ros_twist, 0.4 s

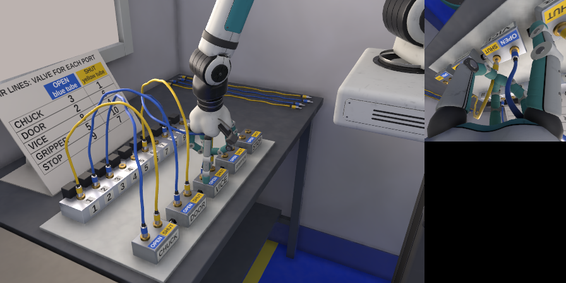R 459 165 959, 11 -20 -97, 99 7 10, 0, tips 0 -9 134, 90 -29 145, 5 3 130, -5 8 132, -89 -29 145. Base. Camera 54 900 1442, 42 -77 -47, -88 -47 -1

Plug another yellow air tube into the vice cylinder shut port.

twist: {linear: {x: -0.001, y: -0.003, z: -0.023}, angular: {x: 0.00, y: 0.00, z: 0.00}}
gripper: {position: 0.000}
thumb: {thumb_x: 0.000, thumb_y: 0.000, thumb_z: 0.000}
index: {index_x: 0.000, index_y: 0.000, index_z: 0.000}
middle: {middle_x: 0.000, middle_y: 0.000, middle_z: 0.000}
ring: {ring_x: 0.000, ring_y: 0.000, ring_z: 0.000}
little: {little_x: 0.000, little_y: 0.000, little_z: 0.000}
cmd_vel: {linear: {x: 0.000, y: 0.000}, angular: {z: 0.000}}
